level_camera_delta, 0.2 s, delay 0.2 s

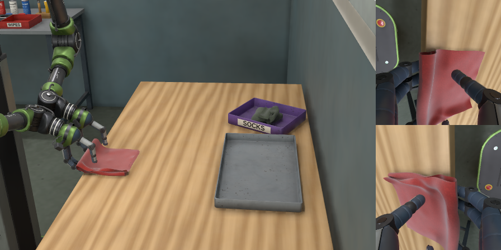R -378 846 1513, 47 88 -6, -87 47 12, 42, tips 0 -30 146, 12 29 147, -12 30 147. L -360 846 1642, 47 88 -6, 87 -48 -11, 42, tips 0 29 146, 12 -29 147, -12 -30 147. Base. Camera 877, -1 43 90, 100 3 0

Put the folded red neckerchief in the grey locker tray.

R490500500500500500479t500512500i500489500m500489500 L491500502500500500479t500489500i500511500m500512500 B500500500
